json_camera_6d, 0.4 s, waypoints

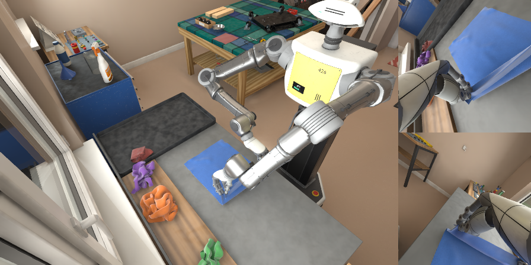R 320 154 1174, 23 82 52, 54 33 -77, 0, tips 17 42 135, 29 51 135, 6 54 135, -11 51 132. L 119 273 1083, 11 89 44, 61 29 -74, 0, tips 17 -42 135, 28 -52 135, 7 -54 136, -11 -51 131. Base. Camera 1061, -7 -69 -72
{"right": {"position": [0.320, 0.154, 1.174], "rotation": [0.805, -0.463, 0.370, 0.544, 0.330, -0.771], "gripper": 0.000, "thumb": [0.017, 0.042, 0.135], "index": [0.029, 0.051, 0.135], "middle": [0.006, 0.054, 0.135], "ring": [-0.011, 0.051, 0.132]}, "left": {"position": [0.119, 0.273, 1.083], "rotation": [0.788, -0.350, 0.506, 0.605, 0.294, -0.740], "gripper": 0.000, "thumb": [0.017, -0.042, 0.135], "index": [0.028, -0.052, 0.135], "middle": [0.007, -0.054, 0.136], "ring": [-0.011, -0.051, 0.131]}, "base": [0.000, 0.000, 0.000]}

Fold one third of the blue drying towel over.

{"right": {"position": [0.299, 0.143, 1.203], "rotation": [0.805, -0.464, 0.368, 0.542, 0.326, -0.774], "gripper": 0.000, "thumb": [0.020, 0.067, 0.125], "index": [0.022, 0.040, 0.130], "middle": [0.006, 0.047, 0.132], "ring": [-0.011, 0.051, 0.132]}, "left": {"position": [0.099, 0.262, 1.110], "rotation": [0.789, -0.309, 0.531, 0.602, 0.217, -0.768], "gripper": 0.000, "thumb": [0.019, -0.065, 0.125], "index": [0.022, -0.040, 0.130], "middle": [0.006, -0.047, 0.132], "ring": [-0.011, -0.052, 0.131]}, "base": [0.000, 0.000, 0.000]}
